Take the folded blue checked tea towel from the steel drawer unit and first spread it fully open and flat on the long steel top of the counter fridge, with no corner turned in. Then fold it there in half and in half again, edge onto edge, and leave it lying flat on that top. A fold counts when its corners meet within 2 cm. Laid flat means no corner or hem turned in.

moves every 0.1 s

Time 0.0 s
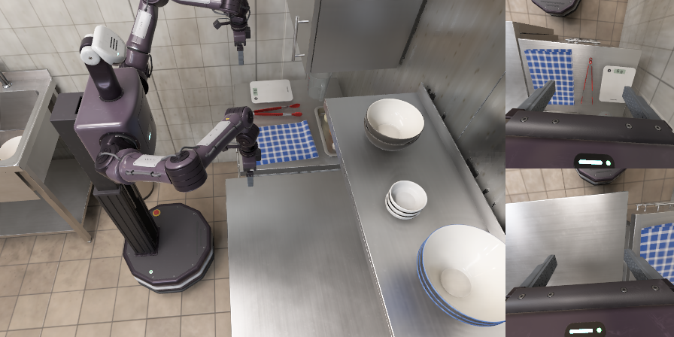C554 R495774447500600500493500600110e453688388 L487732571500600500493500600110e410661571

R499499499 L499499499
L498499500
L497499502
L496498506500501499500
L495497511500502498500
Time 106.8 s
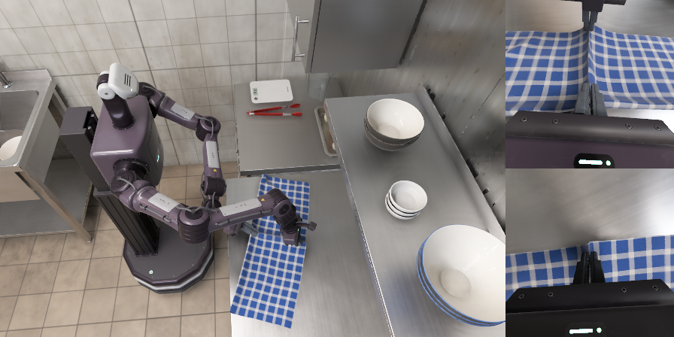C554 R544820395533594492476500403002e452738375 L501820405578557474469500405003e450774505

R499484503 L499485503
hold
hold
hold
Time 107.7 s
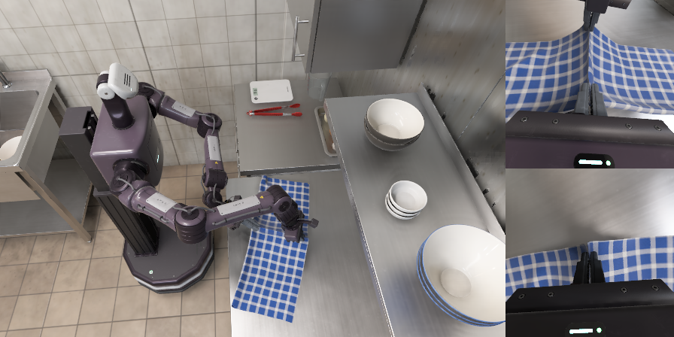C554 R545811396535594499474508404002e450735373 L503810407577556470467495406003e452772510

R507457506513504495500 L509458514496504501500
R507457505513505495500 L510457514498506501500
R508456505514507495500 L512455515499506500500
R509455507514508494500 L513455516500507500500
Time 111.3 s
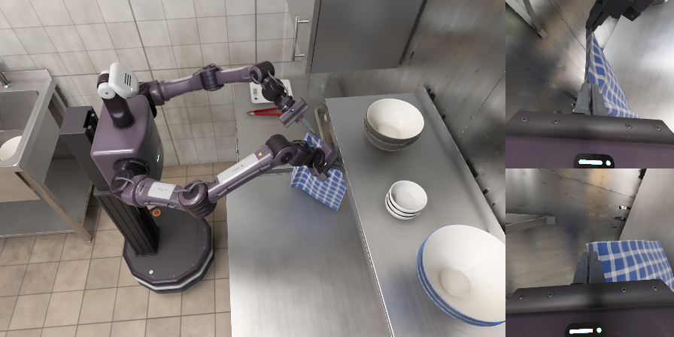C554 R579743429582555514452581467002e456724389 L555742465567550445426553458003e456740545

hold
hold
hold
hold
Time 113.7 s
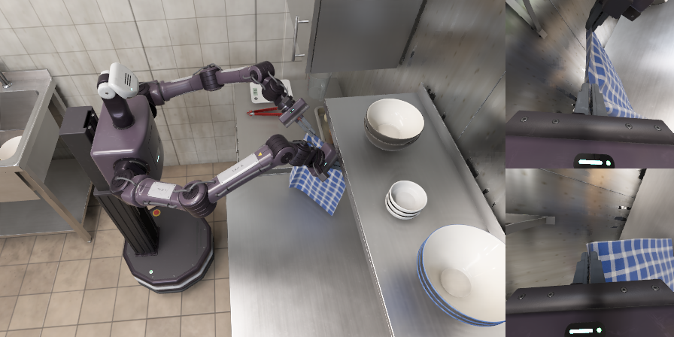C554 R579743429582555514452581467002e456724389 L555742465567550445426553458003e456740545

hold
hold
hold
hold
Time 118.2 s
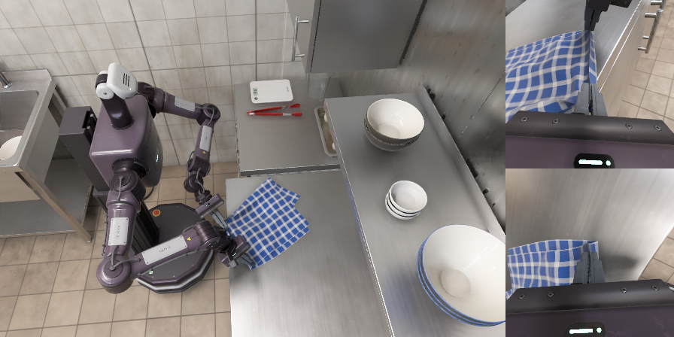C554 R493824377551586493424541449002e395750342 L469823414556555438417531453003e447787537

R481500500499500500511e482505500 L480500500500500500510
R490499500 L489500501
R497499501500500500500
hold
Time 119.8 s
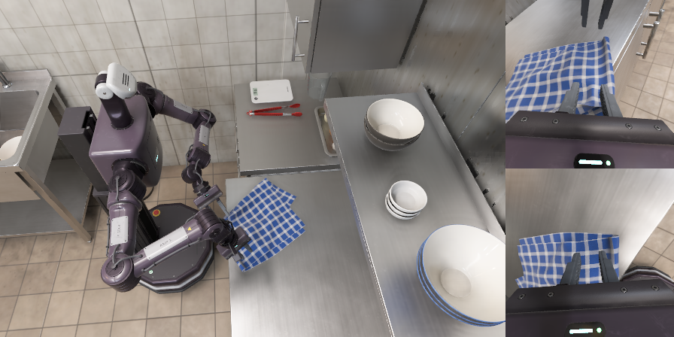C554 R493811381537593502422532446031e404748343 L471811417555557439417527450033e441796537

R530502516503494516504 L540500504497497505503
R530502518502495515500e561481526 L541500505497496505500e502499496
R530501518500496514500e557476533 L541500505497496505503e502498494
R531500516498497511500e553476539 L541500505496497505500e504495495
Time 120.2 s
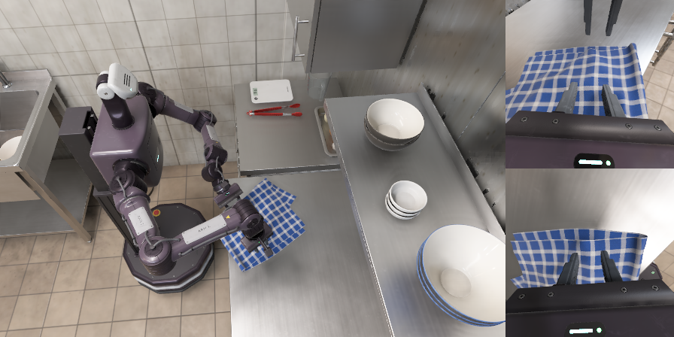C554 R507812388513599507421515440035e431740354 L490811418554559439418518445039e442795536

R530501516497498509505e548478544 L542500505496497505500e505494494
R530501516496499507500e543480548 L542500505495497505500
R531501516496499504500e538485550 L541500504495497504504
R530502517496499502500e532491550 L540501504495497504500
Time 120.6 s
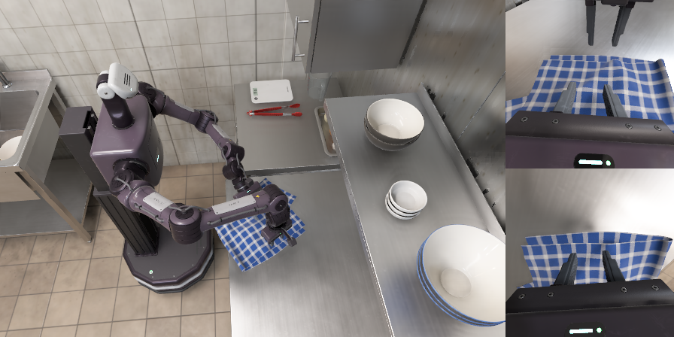C554 R521813395501600502421502438040e450731374 L509812420552559438420507440043e444792533

R528502519495499500500e528498549 L540502504495497504500
R525505522e523505545 L538504505496497502500
R523508526498500498503e521513543 L536506504497498501500
R522509529 L535508504
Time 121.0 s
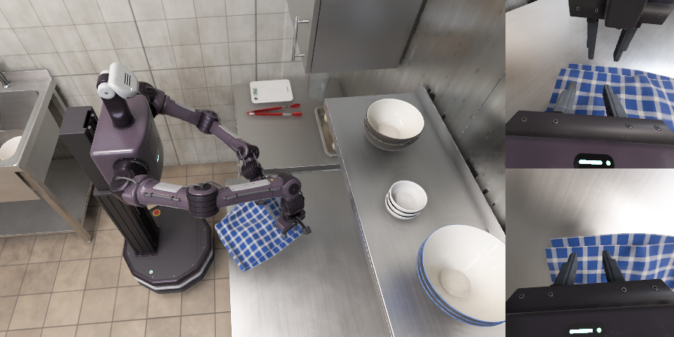C554 R534816405501600497422499437040e460732393 L527815421551557436422500437043e447788528

R519510529 L531509503
R510506518500499499500 L517506502
R501501506 L504501502
R496498500
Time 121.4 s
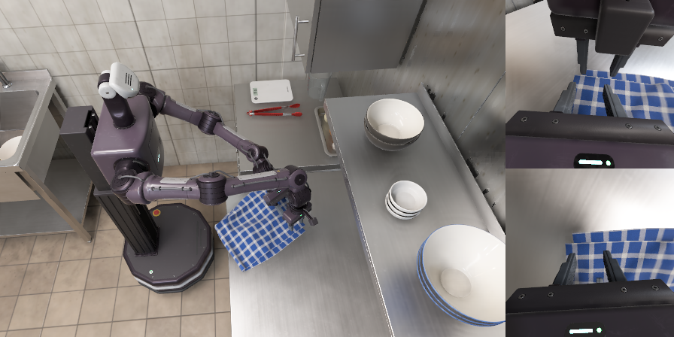C554 R540819413502600497422500437043e464737405 L537818422551557436422499437043e449784523

hold
hold
hold
R497500501
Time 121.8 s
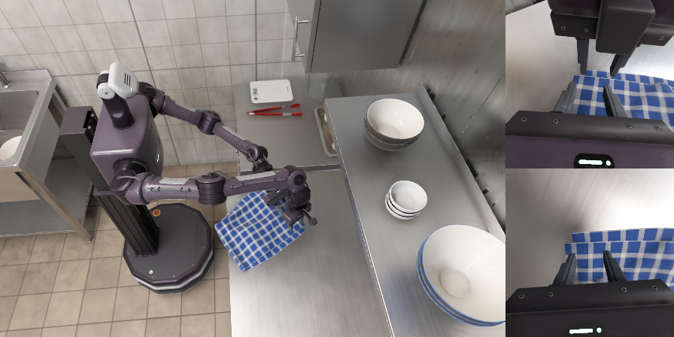C554 R540819412502600497422500437043e464736405 L536818422552557436422500437043e449784524

hold
hold
hold
hold
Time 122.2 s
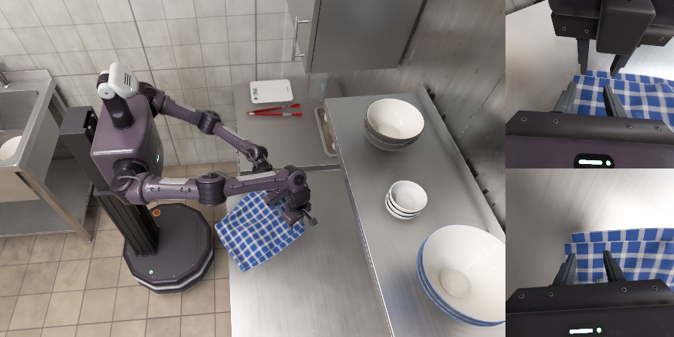C554 R540819412502600497422500437043e464736405 L536817422552557436422500437043e449784524

R496499500
R495500500
hold
R496499501
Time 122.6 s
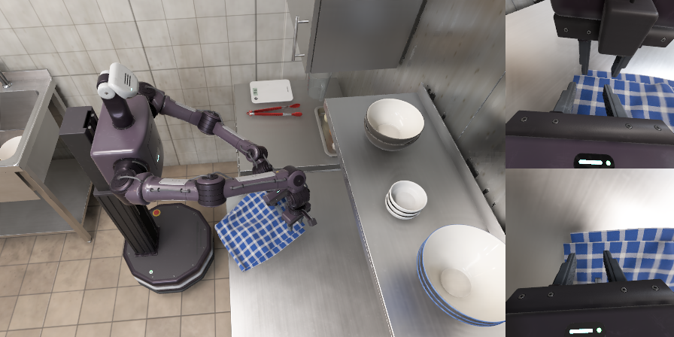C554 R539819412502600497422500437043e463736404 L536818422552557436422500437043e449784524

hold
hold
R502508494 L502507495
R507517488 L506515489
R507519489 L506517489
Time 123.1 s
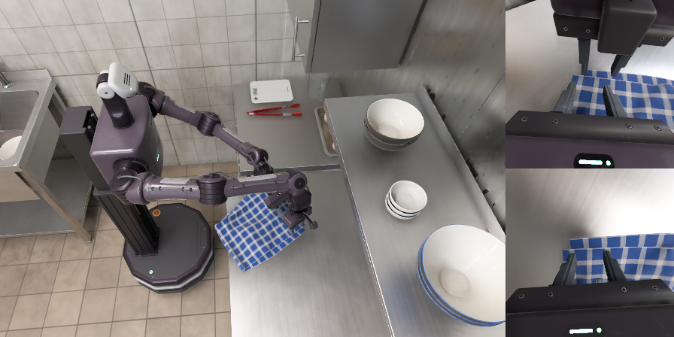C554 R541823409502600497422500437043e465740407 L538821419551557436422500437043e449783519

R504515493500500500500 L503513494
R499510498 L500510499
R497507501 L498508501
R496504501
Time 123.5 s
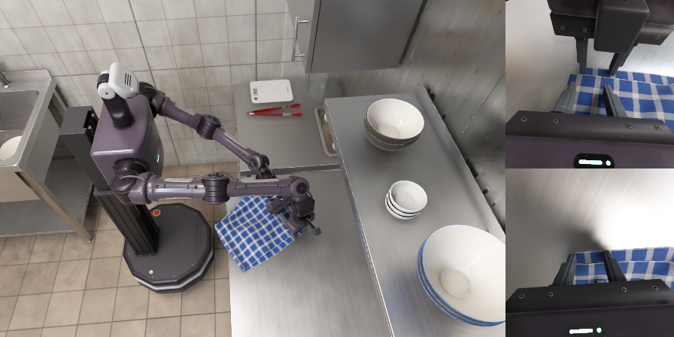C554 R544828408502600497422500437043e466747412 L539826417552557436422500437043e449783516

L498502501
R496501500500500500497
R496500500500500500496
R496500500500500500509
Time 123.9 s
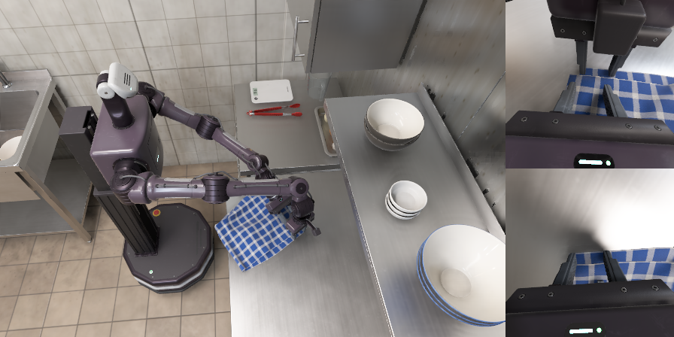C554 R543829408502600498422500437043e466747412 L539826417552556436422500437043e449783516

hold
hold
hold
hold
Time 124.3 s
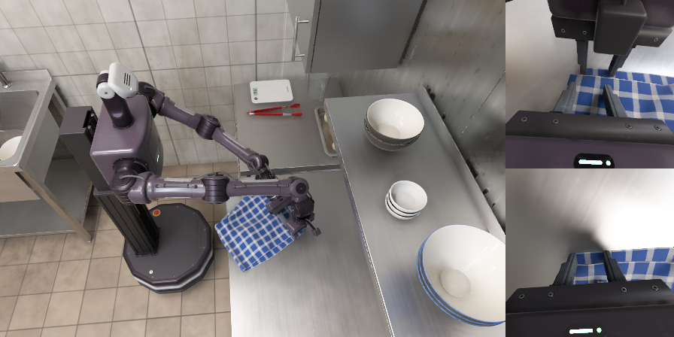C554 R543829408502600498422500437042e466747412 L539826417552556436422500437043e449783516

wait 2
R496501500
L498502502501500501490
L498502501501500501490
L498502501500500500490
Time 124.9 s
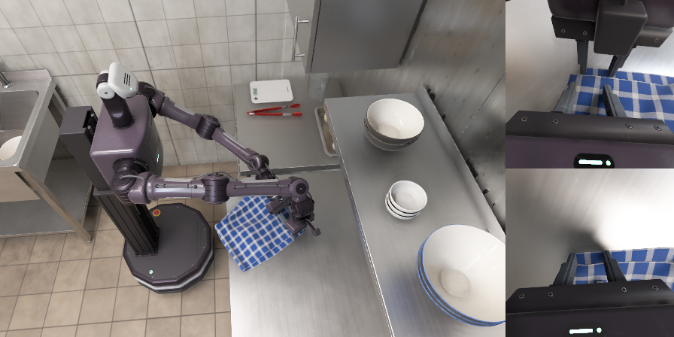C554 R543829407502600498422500437042e466747412 L539826417552557436422500437035e449783515

hold
L499502502501500501490
L499502502501500501490
L498502502500500500490
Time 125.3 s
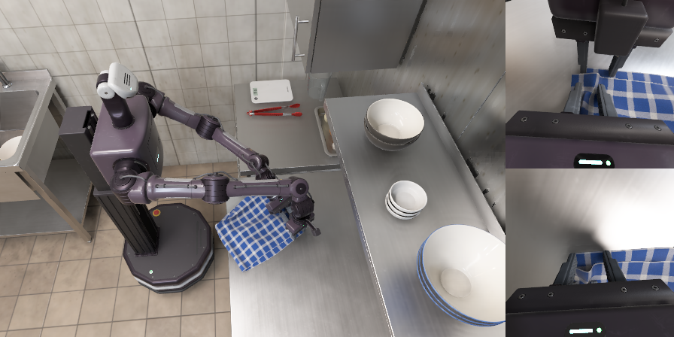C554 R543829407502600498422500437042e466747412 L539826417552557436422500437024e449783515

L498502502500500500490
L498503501501500501492
L498503501501500501493
hold
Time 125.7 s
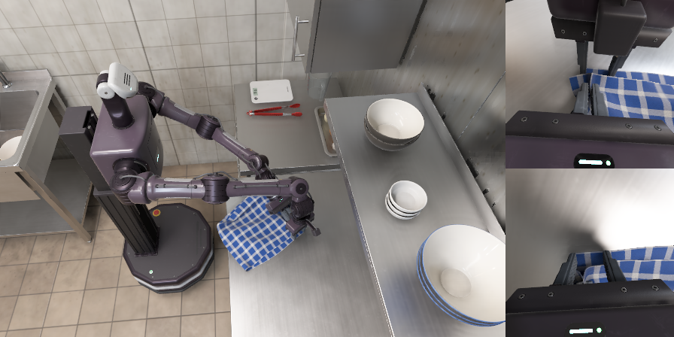C554 R543829407502600498422500437042e466747412 L539826417552557436422500437005e449783516

L498503502501500501495
hold
hold
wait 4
L493488509500500500500
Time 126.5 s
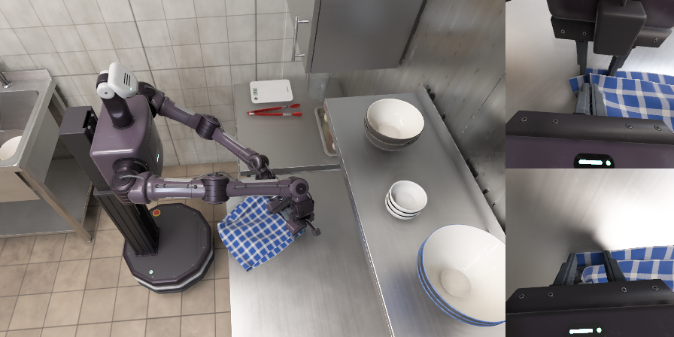C554 R543829407502600498422500437042e466747412 L539826417552557436422500437002e449783515

L488473516
R496501501 L485465519499499499500
L482466519e498506524
L479468519499497500500
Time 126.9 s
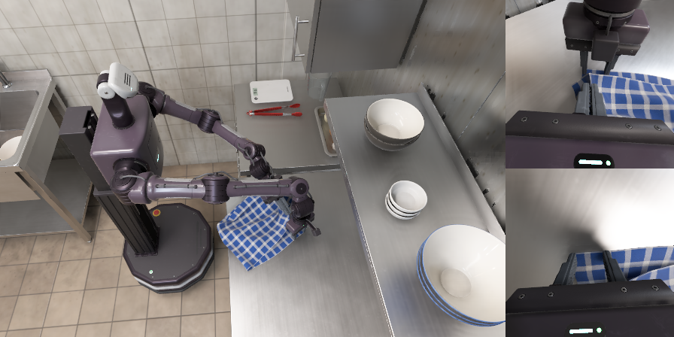C554 R543829407502600498422500437042e466747412 L533814425553556436423500436002e448786528

L477468520499495499500
L475470522498494498500
L474471522497493497500
L473472522497493496500
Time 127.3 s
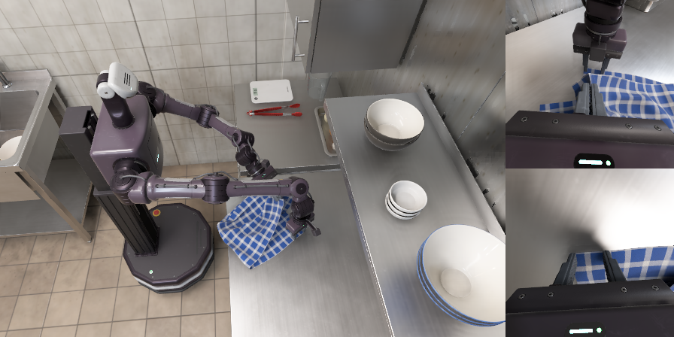C554 R543829407502600498422500437042e466747412 L523801434560552440429500430002e445790540

L474473521497494496500
R493498501 L481480515497495498500
R489494503 L489488509498497499500
R488495502 L495494504
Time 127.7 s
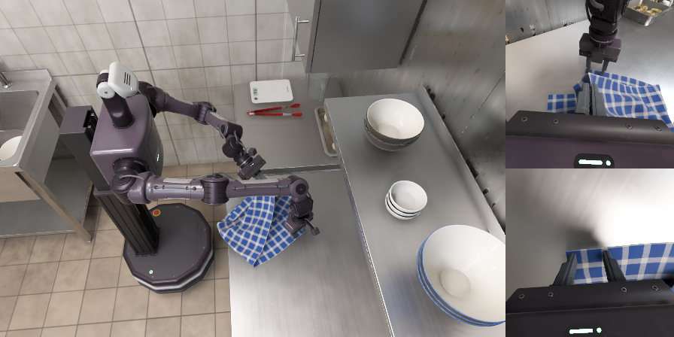C554 R542828408502600498422500437042e465744408 L515792440566548442434500425002e442793546

R489499502
R489503503
R490506503
hold
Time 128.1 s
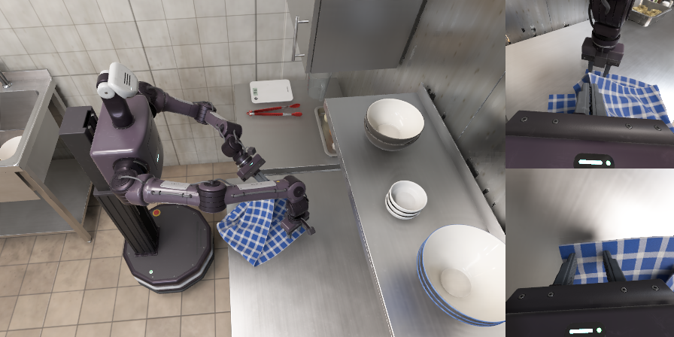C554 R539829409502600498422500437042e464742401 L514792440566548442434500425002e442793547

R496502501
hold
hold
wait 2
R497502501499500500490
